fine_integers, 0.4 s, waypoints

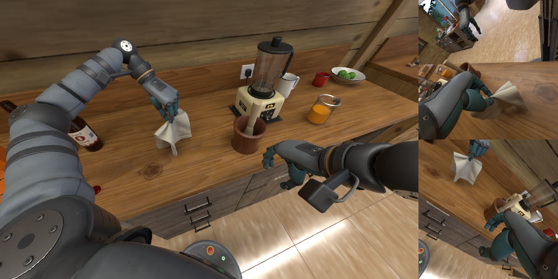R 345 -50 163, 0 0 -100, 71 70 0, 44, tips 15 17 124, 24 76 126, 6 76 125, -10 40 66, -21 39 60. L 402 324 160, 0 0 -100, 0 100 0, 0, tips 15 -40 125, 16 -55 126, 7 -45 63, -10 -43 56, -22 -42 51. Camera 125 35 489, 59 28 -76, 43 -90 0
34503,-4980,16323,12066,28985,59,4393,1475,1729,12415,2384,7614,12577,645,7630,12520,-981,4000,6612,-2127,3911,5976,40235,32354,15974,-20,-31387,17,0,1492,-3991,12486,1621,-5534,12583,671,-4526,6262,-1024,-4306,5601,-2187,-4161,5103

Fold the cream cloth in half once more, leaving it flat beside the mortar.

34516,-4970,16319,12067,28985,64,4401,1473,1673,12426,2407,7624,12619,632,7644,12524,-974,3985,6540,-2103,3914,5988,40229,32355,15980,-20,-31387,16,0,1608,-5460,11959,1874,-4044,12017,668,-4493,6307,-1039,-4335,5589,-2143,-4158,5096
